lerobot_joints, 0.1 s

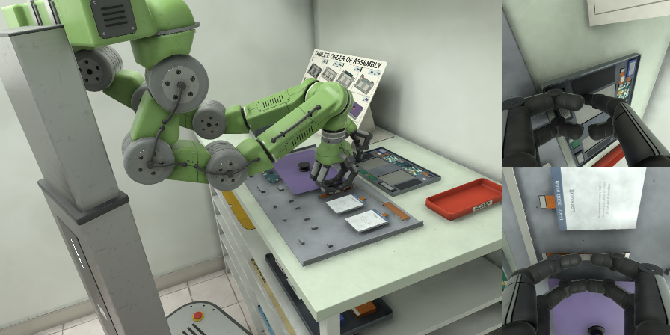R joints 23 -33 87 60 120 151 -61, 410 -330 12, 1 3 -100, -91 41 0, 10, tips 19 -13 131, 18 13 132, -18 6 129, -18 -5 130. L joints -43 50 0 53 156 87 -15, 597 -291 18, 36 -36 -86, 74 -45 50, 0, tips 1 0 146, 18 -11 108, -18 -11 108, -18 11 108. Torso joints 639. Base. Camera -306 -848 540, 58 68 -45, 72 -68 -12
{"right_j1.pos": 23.1, "right_j2.pos": -33.3, "right_j3.pos": 86.8, "right_j4.pos": 60.0, "right_j5.pos": 119.6, "right_j6.pos": 150.7, "right_j7.pos": -60.5, "right_grip.pos": 8, "right_thumb_x.pos": 18.6, "right_thumb_y.pos": -12.8, "right_thumb_z.pos": 131.3, "right_index_x.pos": 18.4, "right_index_y.pos": 13.0, "right_index_z.pos": 131.7, "right_middle_x.pos": -18.4, "right_middle_y.pos": 6.1, "right_middle_z.pos": 129.2, "right_ring_x.pos": -18.4, "right_ring_y.pos": -5.4, "right_ring_z.pos": 129.6, "left_j1.pos": -43.0, "left_j2.pos": 49.9, "left_j3.pos": 0.2, "left_j4.pos": 53.4, "left_j5.pos": 155.6, "left_j6.pos": 87.0, "left_j7.pos": -15.2, "left_grip.pos": 0, "left_thumb_x.pos": 0.6, "left_thumb_y.pos": 0.3, "left_thumb_z.pos": 146.3, "left_index_x.pos": 18.4, "left_index_y.pos": -11.1, "left_index_z.pos": 108.5, "left_middle_x.pos": -18.4, "left_middle_y.pos": -11.0, "left_middle_z.pos": 108.2, "left_ring_x.pos": -18.4, "left_ring_y.pos": 11.1, "left_ring_z.pos": 108.1, "t1.pos": 639.0, "forward.pos": 0.0, "left.pos": 0.0, "turn_left.pos": 0.0}

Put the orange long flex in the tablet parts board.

{"right_j1.pos": 23.1, "right_j2.pos": -32.6, "right_j3.pos": 86.6, "right_j4.pos": 59.4, "right_j5.pos": 119.6, "right_j6.pos": 150.7, "right_j7.pos": -60.5, "right_grip.pos": 10, "right_thumb_x.pos": 18.6, "right_thumb_y.pos": -14.8, "right_thumb_z.pos": 131.3, "right_index_x.pos": 18.4, "right_index_y.pos": 14.1, "right_index_z.pos": 131.6, "right_middle_x.pos": -18.4, "right_middle_y.pos": 6.7, "right_middle_z.pos": 128.9, "right_ring_x.pos": -18.4, "right_ring_y.pos": -5.9, "right_ring_z.pos": 129.2, "left_j1.pos": -42.9, "left_j2.pos": 51.2, "left_j3.pos": -1.4, "left_j4.pos": 50.5, "left_j5.pos": 156.5, "left_j6.pos": 84.8, "left_j7.pos": -14.4, "left_grip.pos": 0, "left_thumb_x.pos": 3.3, "left_thumb_y.pos": 2.0, "left_thumb_z.pos": 149.6, "left_index_x.pos": 18.4, "left_index_y.pos": -11.5, "left_index_z.pos": 108.4, "left_middle_x.pos": -18.4, "left_middle_y.pos": -10.8, "left_middle_z.pos": 107.9, "left_ring_x.pos": -18.4, "left_ring_y.pos": 10.7, "left_ring_z.pos": 108.9, "t1.pos": 638.1, "forward.pos": 0.1, "left.pos": 0.2, "turn_left.pos": 0.0}
